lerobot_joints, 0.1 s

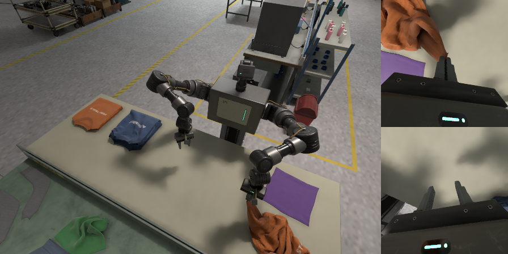R joints 126 28 -118 125 -64 21 -47, 438 -201 1010, -1 0 -100, 76 -65 -1, 50. L joints 119 24 -122 83 -73 28 -36, 599 261 1021, 2 0 -100, -4 -100 0, 3. Torso joints 697. Base. Camera 1150 183 2016, -63 -30 -72, -45 89 2
{"right_j1.pos": 126.3, "right_j2.pos": 28.3, "right_j3.pos": -118.4, "right_j4.pos": 124.6, "right_j5.pos": -64.0, "right_j6.pos": 20.9, "right_j7.pos": -46.6, "right_grip.pos": 45, "left_j1.pos": 119.0, "left_j2.pos": 24.2, "left_j3.pos": -122.3, "left_j4.pos": 83.1, "left_j5.pos": -73.1, "left_j6.pos": 27.6, "left_j7.pos": -36.4, "left_grip.pos": 3, "t1.pos": 696.9, "forward.pos": 0.0, "left.pos": 0.0, "turn_left.pos": 0.0}

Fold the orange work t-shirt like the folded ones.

{"right_j1.pos": 126.2, "right_j2.pos": 28.4, "right_j3.pos": -118.5, "right_j4.pos": 124.7, "right_j5.pos": -64.0, "right_j6.pos": 20.7, "right_j7.pos": -46.5, "right_grip.pos": 45, "left_j1.pos": 122.3, "left_j2.pos": 23.1, "left_j3.pos": -120.5, "left_j4.pos": 84.4, "left_j5.pos": -73.5, "left_j6.pos": 26.6, "left_j7.pos": -33.6, "left_grip.pos": 1, "t1.pos": 697.8, "forward.pos": 0.0, "left.pos": 0.0, "turn_left.pos": 0.0}
